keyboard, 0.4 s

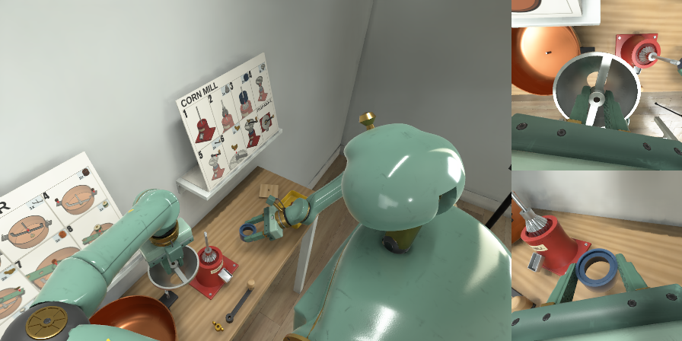R -21 864 664, -87 50 1, 1 0 100, 59. L -199 672 413, -1 100 0, 75 0 66, 22. Base. Camera 954, 0 66 75, 100 0 0

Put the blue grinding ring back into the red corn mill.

R> d1 r58 x10 L> x22
